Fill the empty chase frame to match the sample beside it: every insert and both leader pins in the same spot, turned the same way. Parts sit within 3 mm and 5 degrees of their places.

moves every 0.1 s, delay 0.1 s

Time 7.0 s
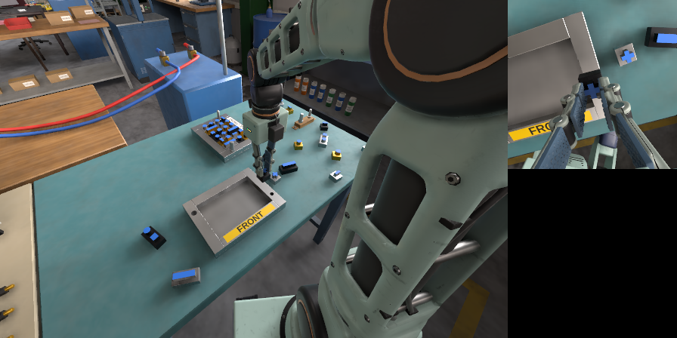C546 R506607355501600500579499561019e531503278

R488510497
R497509499
R500505500
hold
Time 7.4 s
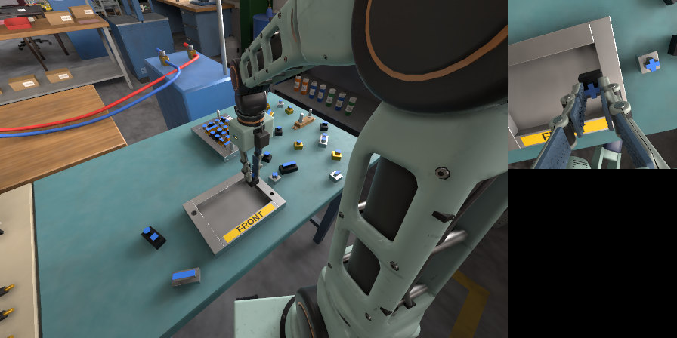C546 R502610354500600500578500563019e530503279

hold
hold
R500506500
R499513500500501500500
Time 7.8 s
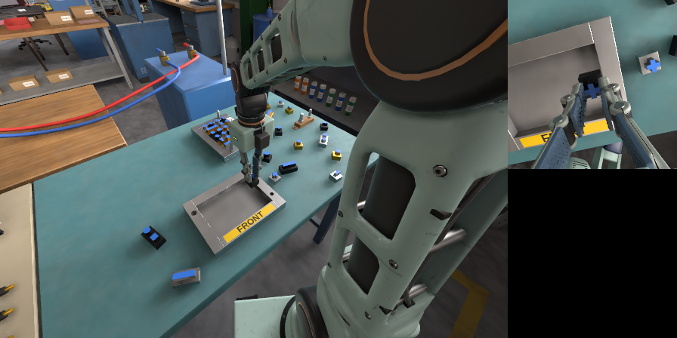C546 R502611354500600501578500563019e530503280

R499515500
R500513499
R500512500
R501511501
